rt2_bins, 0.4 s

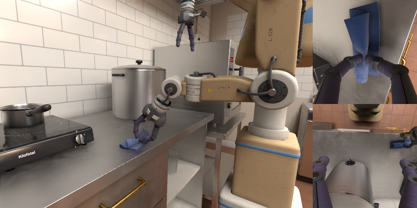R 347 0 1296, 0 0 -100, 0 100 0, 126, tips 0 -74 146, 0 74 147. L 391 268 930, 55 5 -84, -83 -11 -55, 1, tips 0 9 144, 0 -9 146. Camera -11 733 1159, 57 -81 -16, -82 -58 1

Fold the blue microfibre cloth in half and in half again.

0 128 128 128 128 128 128 0 128 128 128 128 128 128 127 128 130 128 129 127 206 128 143 132 128 108 135
